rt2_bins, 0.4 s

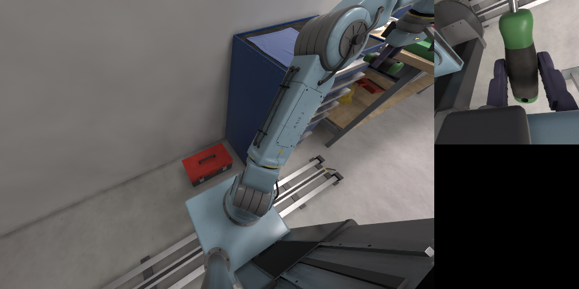R 178 -517 1067, -1 0 -100, -12 -99 0, 33. Base. Camera 2 153 1308, 48 -26 -84, -47 -88 0

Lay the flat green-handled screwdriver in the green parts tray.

0 128 128 128 128 128 128 255 128 91 128
